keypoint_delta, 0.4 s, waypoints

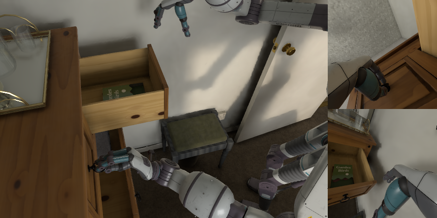R 34 517 883, 0 100 0, -87 0 50, 119, tips 21 -14 152, 30 130 154, 6 130 155. L -202 701 354, -96 -5 -27, -5 100 -1, 10, tips 21 -40 153, 29 -70 155, 6 -71 155. Camera 1063, 0 76 65, 100 0 0

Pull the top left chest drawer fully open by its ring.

R500500500t500500500i500500500m500500500 L500500500500491500500509500t500492500i500506500m500507500
